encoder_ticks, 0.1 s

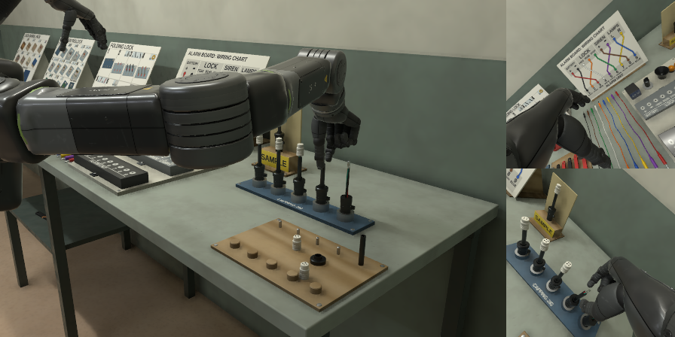R joints 114 69 -100 88 97 -53 4, 586 -377 918, 4 9 -99, 96 28 6, 14, tips 15 27 125, 15 67 126, 7 44 74, -10 40 66, -21 39 60. L joints 113 71 -56 109 87 -103 35, 439 361 1104, 0 0 -100, -100 0 0, 96, tips 15 12 123, 21 -106 124, 4 -106 125, -13 -107 122, -28 -104 102. Torso joints 182. Base. Camera -113 -926 1197, 64 70 -32, 74 -68 0
3345,2830,909,3055,3154,1448,2089,14,15,27,125,15,67,126,7,44,74,-10,40,66,-21,39,60,3338,2858,1406,3283,3034,872,2444,96,15,12,123,21,-106,124,4,-106,125,-13,-107,122,-28,-104,102,182,0,0,2048

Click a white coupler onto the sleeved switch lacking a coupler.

3362,2828,924,3049,3165,1415,2081,14,15,27,125,15,67,126,7,44,73,-10,41,65,-22,39,59,3338,2858,1406,3283,3035,872,2444,96,15,12,123,21,-106,124,4,-106,125,-13,-107,122,-28,-104,102,182,0,0,2048
